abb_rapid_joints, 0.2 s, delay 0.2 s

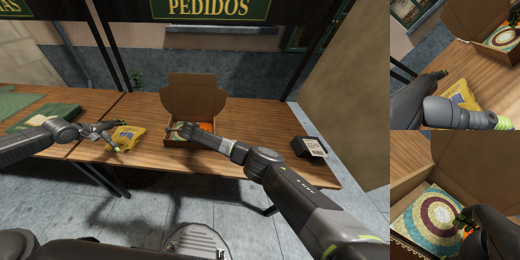R joints 62 -5 -82 57 18 -64 73, 587 102 877, 14 0 -99, 99 3 14, 60, tips 15 9 125, 21 85 126, 4 84 125, -13 85 121, -27 87 109. L joints 64 89 -81 106 74 -29 15, 442 447 975, 13 -3 -99, -98 17 -14, 96, tips 80 10 105, 25 -136 106, 4 -143 111, -22 -144 99, -36 -119 90. Torso joints 370. Base. Camera 73 13 1464, 69 8 -72, 11 -99 0
T_ROB_R: MoveAbsJ [61.9,-4.9,-81.6,57.1,17.8,-64.3,72.5], vmax, fine, tool0;
T_ROB_R: g_MoveTo 60.4;
T_ROB_R: Set_thumb [15.3,9.2,124.9];
T_ROB_R: Set_index [20.8,85.0,125.6];
T_ROB_R: Set_middle [4.1,84.3,125.5];
T_ROB_R: Set_ring [-12.7,85.4,121.4];
T_ROB_R: Set_little [-27.1,86.8,108.8];
T_ROB_L: MoveAbsJ [63.9,89.3,-81.1,106.2,73.6,-29.3,15.1], vmax, fine, tool0;
T_ROB_L: g_MoveTo 96.0;
T_ROB_L: Set_thumb [80.2,10.2,104.5];
T_ROB_L: Set_index [25.1,-135.8,105.7];
T_ROB_L: Set_middle [3.8,-142.7,111.3];
T_ROB_L: Set_ring [-22.0,-144.0,98.7];
T_ROB_L: Set_little [-35.6,-119.1,90.4];
Set_torso [370.2];
Set_base [0.0,0.0,0.0];

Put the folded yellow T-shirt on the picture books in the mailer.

T_ROB_R: MoveAbsJ [70.5,0.4,-84.3,67.6,27.6,-68.6,75.4], vmax, fine, tool0;
T_ROB_R: g_MoveTo 60.8;
T_ROB_R: Set_thumb [15.4,8.9,124.9];
T_ROB_R: Set_middle [4.1,83.6,125.3];
T_ROB_R: Set_little [-27.2,86.9,108.7];
T_ROB_L: MoveAbsJ [65.6,85.8,-80.0,105.0,74.1,-38.6,16.8], vmax, fine, tool0;
T_ROB_L: g_MoveTo 95.5;
T_ROB_L: Set_thumb [80.1,10.3,104.6];
T_ROB_L: Set_index [25.0,-137.4,103.5];
T_ROB_L: Set_middle [3.9,-142.9,111.1];
T_ROB_L: Set_ring [-21.6,-145.0,97.1];
T_ROB_L: Set_little [-35.7,-119.4,90.1];
Set_torso [368.9];
Set_base [0.1,0.0,0.0];
